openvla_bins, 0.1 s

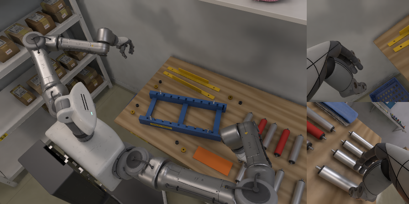R 439 290 995, 12 58 81, 80 42 -42, 42, tips 14 22 134, 26 80 136, 7 80 136, -11 43 71. L -158 -301 1335, 12 58 81, -60 69 -41, 30, tips 15 -27 134, 26 -74 135, 7 -74 135, -11 -43 71. Base. Camera 1103, -12 -58 -80

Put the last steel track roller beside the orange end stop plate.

128 125 122 128 128 128 122 127 124 128 128 131 128 128 131 128 128 128 128 128 128 128 128 128 128 95 127 130 128 128 125 128 128 126 128 128 128 128 128 128 128
